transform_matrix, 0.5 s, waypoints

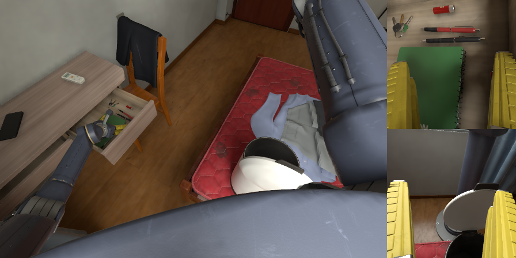R 183 -491 440, -60 76 -23, 79 62 -1, 110. L 744 250 41, 68 -28 -68, -54 -82 -20, 110. Camera 88 -18 848, 53 -14 -84, -26 -97 0
right matrix: -0.140 0.787 -0.601 0.183 0.187 0.617 0.764 -0.491 0.972 -0.006 -0.234 0.440; gripper: 0.110
left matrix: 0.496 -0.543 0.677 0.744 -0.505 -0.815 -0.284 0.250 0.706 -0.201 -0.679 0.041; gripper: 0.110

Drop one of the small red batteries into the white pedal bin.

left matrix: 0.500 -0.538 0.679 0.737 -0.502 -0.819 -0.278 0.272 0.705 -0.202 -0.680 0.039
